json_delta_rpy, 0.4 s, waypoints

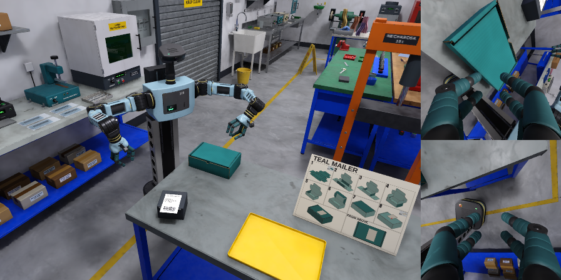R 425 -478 165, -3 24 -97, 13 -96 -24, 34, tips 19 -25 131, 19 25 131, -19 25 132, -19 -25 131. L 540 120 172, -16 -65 -74, -18 -72 67, 30, tips 19 23 131, 19 -23 131, -19 -23 131, -19 24 132. Base. Camera 1558 -817 950, -68 52 -51, 60 80 2

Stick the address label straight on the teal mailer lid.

{"right": {"position": {"x": 0.4, "y": -0.7, "z": -0.6}, "rotation": {"roll": -0.1, "pitch": 0.0, "yaw": 0.0}, "index": {"index_x": 0.0, "index_y": 0.1, "index_z": -0.1}, "middle": {"middle_x": 0.0, "middle_y": 0.1, "middle_z": -0.1}, "ring": {"ring_x": 0.0, "ring_y": 0.3, "ring_z": -0.1}}, "left": {"position": {"x": 0.5, "y": -0.7, "z": -0.2}, "rotation": {"roll": 0.0, "pitch": 0.1, "yaw": 0.0}, "thumb": {"thumb_x": 0.0, "thumb_y": 0.2, "thumb_z": 0.1}, "index": {"index_x": 0.0, "index_y": 0.4, "index_z": 0.3}, "middle": {"middle_x": 0.0, "middle_y": 0.0, "middle_z": 0.1}, "ring": {"ring_x": 0.0, "ring_y": -0.1, "ring_z": 0.1}}, "base": {"forward": 12.1, "left": -105.4, "turn_left": 11.6}}
